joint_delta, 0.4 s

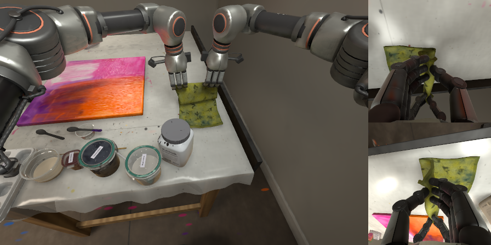R joints 102 18 -109 56 -70 75 29, 700 -95 122, 11 12 -99, -99 -11 -12, 2, tips 0 -10 145, 23 8 145, 0 10 147, -23 6 146. L joints 104 10 -111 55 -70 73 48, 687 29 121, 14 -9 -99, 99 11 13, 2, tips 0 9 144, 23 -10 146, 0 -11 147, -23 -6 146. Torso joints 650. Base. Camera 128 1 517, 66 1 -75, 1 -100 0

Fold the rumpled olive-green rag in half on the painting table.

R482464504422444390472498t500503499i500500500m500496498r500500500 L492475483427431415469498t500497499i500500499m500504499r500500500 B500500500
